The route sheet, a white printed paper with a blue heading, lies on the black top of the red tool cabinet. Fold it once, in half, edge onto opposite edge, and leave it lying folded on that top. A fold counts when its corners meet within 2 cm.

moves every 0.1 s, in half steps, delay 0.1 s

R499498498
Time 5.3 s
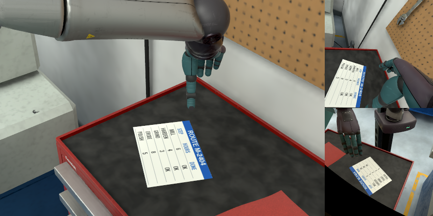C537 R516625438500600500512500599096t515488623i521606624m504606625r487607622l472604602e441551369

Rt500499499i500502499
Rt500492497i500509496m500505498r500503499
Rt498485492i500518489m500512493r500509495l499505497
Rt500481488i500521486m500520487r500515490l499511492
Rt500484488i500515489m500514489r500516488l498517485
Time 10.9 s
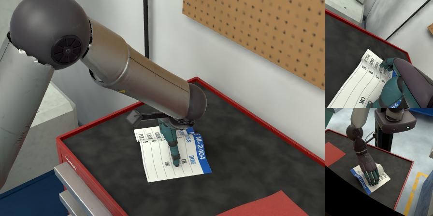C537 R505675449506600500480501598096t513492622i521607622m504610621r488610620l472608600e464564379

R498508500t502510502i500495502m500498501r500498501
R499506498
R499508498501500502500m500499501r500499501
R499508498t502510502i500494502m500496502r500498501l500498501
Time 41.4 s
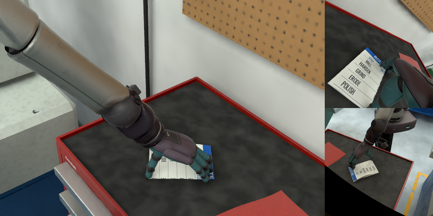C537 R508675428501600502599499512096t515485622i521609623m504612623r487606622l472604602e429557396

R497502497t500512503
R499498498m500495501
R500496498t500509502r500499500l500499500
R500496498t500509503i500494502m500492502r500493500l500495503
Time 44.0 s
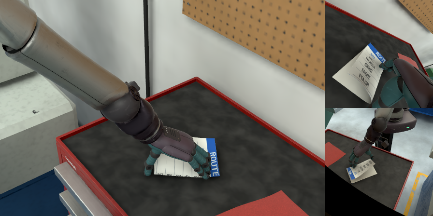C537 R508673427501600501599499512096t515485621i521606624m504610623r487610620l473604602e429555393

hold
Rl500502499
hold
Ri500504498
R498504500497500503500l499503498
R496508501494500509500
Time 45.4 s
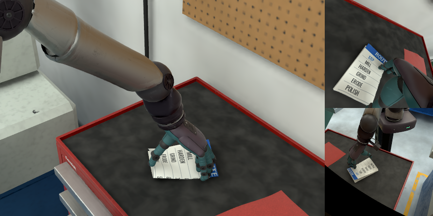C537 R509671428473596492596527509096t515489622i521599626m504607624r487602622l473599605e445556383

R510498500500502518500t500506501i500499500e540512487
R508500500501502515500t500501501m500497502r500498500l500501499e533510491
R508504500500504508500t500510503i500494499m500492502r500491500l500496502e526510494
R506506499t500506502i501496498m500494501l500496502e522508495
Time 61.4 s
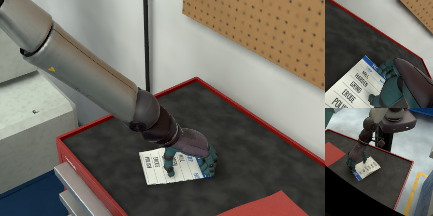C537 R514674430500600501593499537061t516510624i521587625m504584624r487585622l472586610e434558397

Ri500500501m500506502
Rt498499501i500499501
hold
Ri500499500
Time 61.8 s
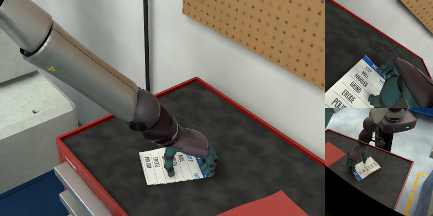C537 R514674430500600501593499537060t516509624i521586626m504584625r487585622l472586610e433558398

Rm499507502
Ri500499500
Ri500498500m499508502
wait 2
Rt498500501m499509502
Ri500498500
Ri500498499
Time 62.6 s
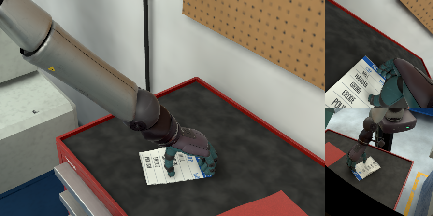C537 R514674430500600501593499537060t515509625i521585626m504583625r487585622l472586610e433558398

Rt497499500m500509501
hold
Rm500510501
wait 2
Ri501500500
hold
Rm499510501
Ri500501501
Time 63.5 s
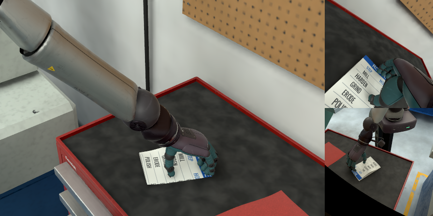C537 R514674430500600501593500537059t515510625i522584625m504584625r487585622l472586610e433559398

Rm499511502
Ri499501501
Rt497498500
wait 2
Rt497498500i500501499m500511501
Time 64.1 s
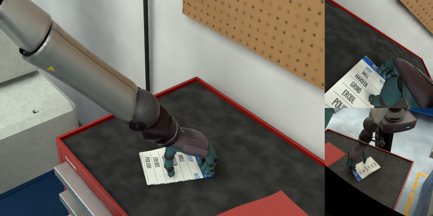C537 R514674430500600501593499537059t515510624i521584626m504584625r487585622l472586610e433558398

hold
hold
hold
hold
R494526499498500501500m500511502
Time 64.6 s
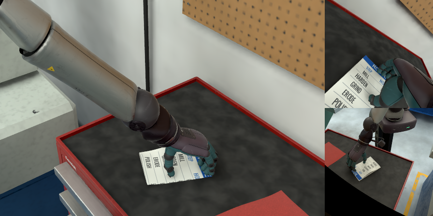C537 R514674430500600501593499537060t515510624i521585625m504584625r487585622l472586610e433559398

R494522499495502505500t497497501
R494518501493502511500
R496514499492500515500i500499500
R498512500492498517500
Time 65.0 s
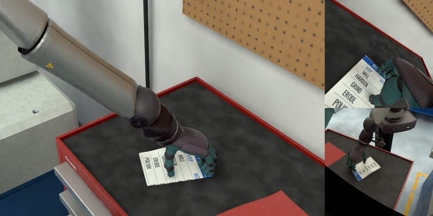C537 R514674430499600499593501536060t514510625i521585625m504585625r487585622l472586610e430560401

R500512498494498517500t501499499m500503501r500495500l500495500
R498514500495500513500t502500500m500500501
Re502512519
R493516496t502499500i500501501m500503501r500507500l501505500
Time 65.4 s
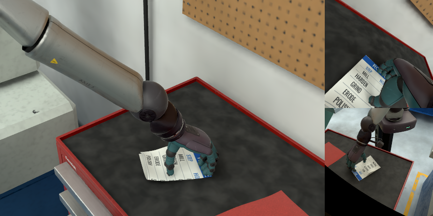C537 R514674430493600496593508536063t514507625i521585625m504584625r488580622l472582610e429562405

R489516495t501497500i500505501m500507501r500510500l501508499
R487516493i500506501m501508501
R487516493t500495499i500509500m501511500r500507499l500505499
R487516495i500508500m501510501
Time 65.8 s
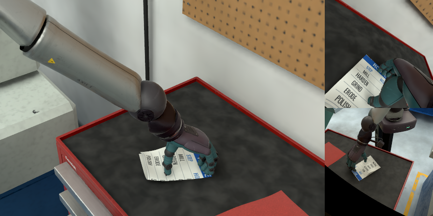C537 R513673430493600496593508536069t515505625i521589626m504588625r487590622l473589609e428562405

R489516495t500494499i500510499m501512500r500505500l500505498
R491516496497498503500t500496500i500509499m501511500l500505498
R491516496t500495500i500509499m501512500r500504500l499506498
R491516496i500508499m501510501r500503500
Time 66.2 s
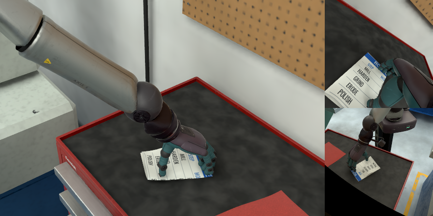C537 R512674430494600496593507536084t515498624i521598625m504597624r487596622l473596607e427561405

R489514495499500506500t500495501i500508499m501511501r500505500l500504498
R491516496r500504500
R491516496t500496500i500504499m501509501r500505500l500505498
R491516496i500498501
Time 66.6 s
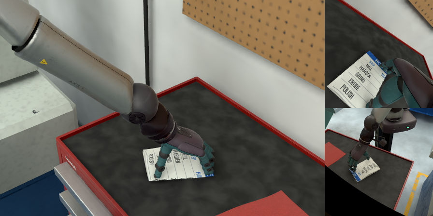C537 R510674429495600496593506536096t515493624i521607624m504604624r487601622l472600605e426561404

R491516496i500496502
Rt500502501i500498501m500506500r500499500
Rm500501500l500499501
R497518497501500504500m500499501r500498500
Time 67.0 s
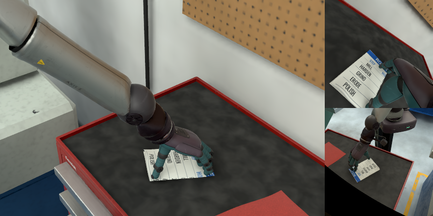C537 R510674429495600497593506536096t515492624i521605625m504610624r487603622l472602603e426560403

R497520497502500499500m500498501
R495522497503500497500
R495522497503500497500
R497522497500500498500
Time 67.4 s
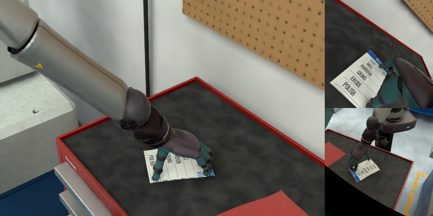C537 R509675429500600499593501536096t514493625i521605625m504609624r487601622l472600605e427559400

R497522497500498498500
R495522497m500499501
R493524496t500503501
hold
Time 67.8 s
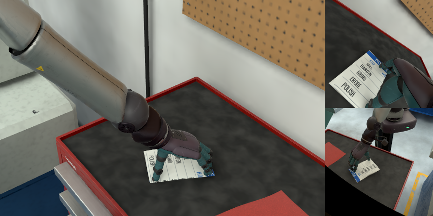C537 R510675429501600500593499536096t515491624i521605625m504607624r487601622l472600605e430558398

R493524496499500498500
hold
hold
Ri500499500
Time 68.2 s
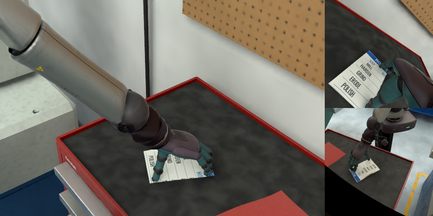C537 R510675429501600500593499536096t515491624i521605624m505607624r487601622l472600605e430558398

hold
hold
hold
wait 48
R492518498
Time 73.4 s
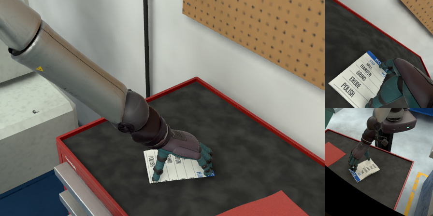C537 R510675429501600500593499536096t516491624i521605624m505608624r487601622l472600605e429558398

R492514498
R492508498t499501500r500501500l500501499
R492504498t500498500i500501500m499498501r500503500l500503498
R494498499500500498500t500496499r500505500l500504498
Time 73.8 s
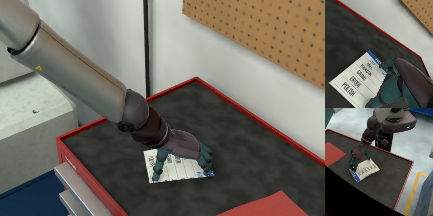C537 R510675428501600499593499536096t515492624i521605624m504608625r487602622l472599605e428558398

R494492499
R496486499t500496499l499504498
R499482498t500499499
R499486498
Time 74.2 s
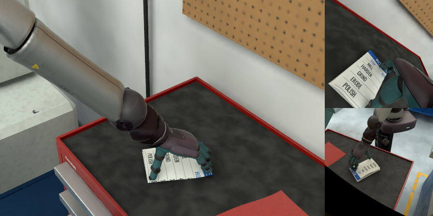C537 R509673428502600499593499536096t515487623i521606624m504606625r487607622l472604603e426558398

Rt500501500
hold
hold
R502502500496500509500
R504504501492500517500
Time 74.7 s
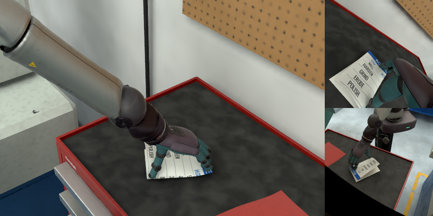C537 R509672428502600500593498536096t515488623i521606624m504606625r487607622l472604602e425557398

R506506501490500524500
R506506501490500526500
R504504499491500520500
R502504499494500515500t500504501i500496501m500496500r500496500l500497502e504520528
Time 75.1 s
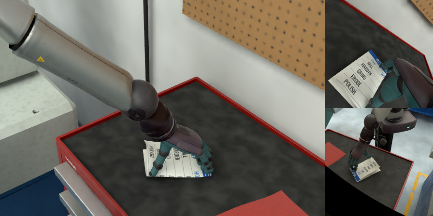C537 R509673429490599495593511536096t515488623i521606624m504606625r487607622l472604602e424562406

R502506499t500508503i500498501m500499501r500494500l500496502
R504506499498500508500t500506502i500498501m500494501r500497500
R504506499t500502501i500497501m500498501r500494500l500496502
R504506499498500508500t500504501i500495501m500497501
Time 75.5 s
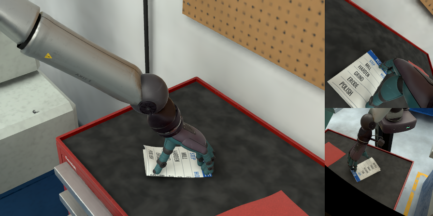C537 R510672429485599492592517535094t515495625i521603625m504604625r487602622l472600604e424564409

R504506499t500501500i500498500m500494501l500499501
R506508499t500501499i500494499m500494500r500496500l500499500
R506508499499500506500m500495500l501498501
R504508499t500501499i500501498r500499500
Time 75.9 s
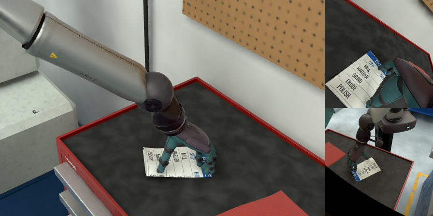C537 R512672430483598492592519535085t515497625i521597627m504599625r487596622l472598606e425565410

R499510498500500498500i500502500r500497500l500498501
R493512496504500491500t500507501i500499501m500497501r500495500l500496502
R491514496508500485500t500501500i500500499m500500501r500501500l500501500
R491516494508500483500i500500499r500504500
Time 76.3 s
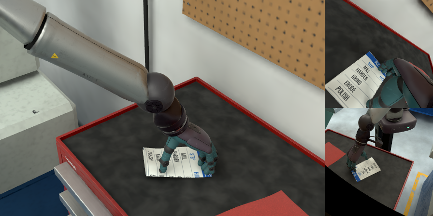C537 R512672430485599493592516535081t515499625i521595626m504595625r487592622l472594608e425565409

R491518496508500483500
R491518494506500483500
R493518494505500487500
R495518497504500491500
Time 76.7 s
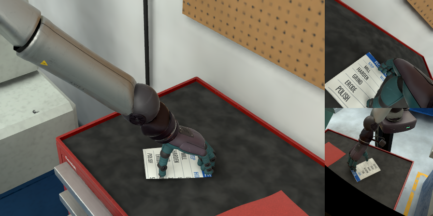C537 R512674430497600498593504536081t515499624i521595625m504595625r487595622l473595607e426561403

R497516497503500495500
hold
R495516497499498498500
hold
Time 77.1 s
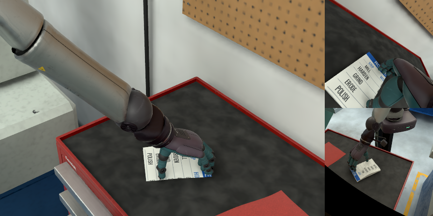C537 R512674430502600501593498536081t516498624i521595625m504594625r487595622l473595607e430558399

Rt499501500
R494516499500500498500
Rt498502500m499502500
Rt498502501
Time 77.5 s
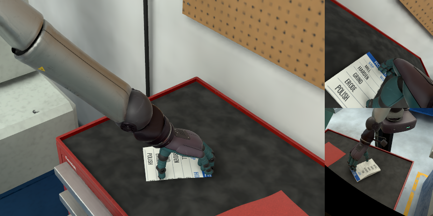C537 R512674429502600500593498536081t516498624i521595625m504594625r487595622l473595607e430558399

Rt498502501
hold
hold
Rt497502501m499502501
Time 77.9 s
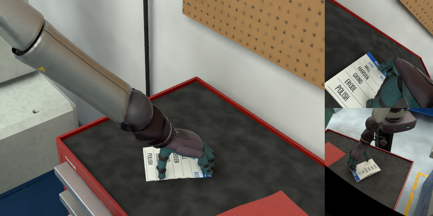C537 R512674429501600501593499536081t516498624i521595625m504594625r487595622l473595607e430558398

R494516499499500498500
R494518499495500503500
R494514499494500507500e475522543
R496508501493500511500e469528550
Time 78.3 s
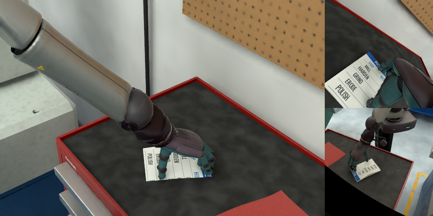C537 R511674429501600500593499536081t515499625i521595625m504595625r487595622l473595607e429559400

R498504500492500515500e474530549
R500500500493500519500t501498499i500497500m500499501r500493500l500496502
R500500498491500522500m501498501
R502500499492500525500
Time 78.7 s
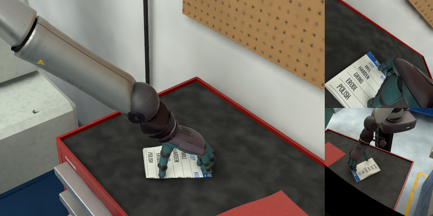C537 R511673430494600496593508536081t514500625i521594625m503596625r487592622l473593608e423563408

R500500498490500524500t501500500i500498501m501497501r500497500l500498501
R499502498
Ri500503500m501499501r500507500l500506498
hold
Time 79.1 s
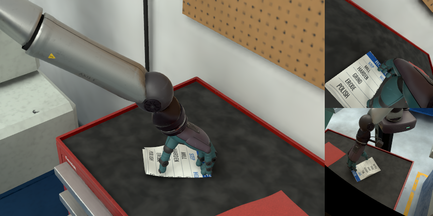C537 R512672430484598491592519535080t515499625i521592626m504595625r488588622l473590609e423567413

Ri500504500
R497508497m501498501
Ri500503500
R497502497
R497496497t500502500i500500499m500495501r500498500l499499500
